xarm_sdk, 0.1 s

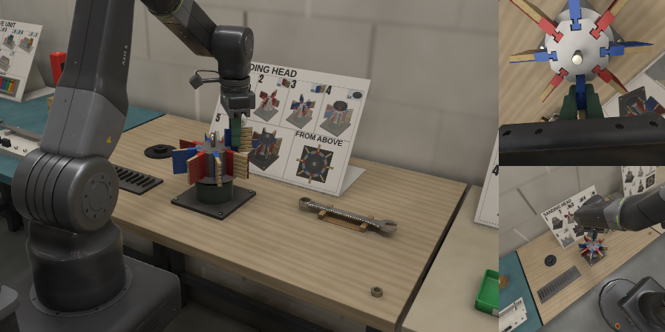R 545 -14 153, 0 0 -100, 74 68 0, 11. Base. Camera -416 -582 603, 79 44 -42, 49 -87 1
arm.set_servo_cartesian([544.6, -14.3, 152.9, -179.8, 0.0, 132.5])
arm.set_gripper_position(85)
base.move(0.0, 0.0, 0.0)

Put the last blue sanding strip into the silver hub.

arm.set_servo_cartesian([544.4, -14.6, 147.2, -179.8, 0.0, 132.5])
arm.set_gripper_position(0)
base.move(-0.1, 0.1, 0.0)
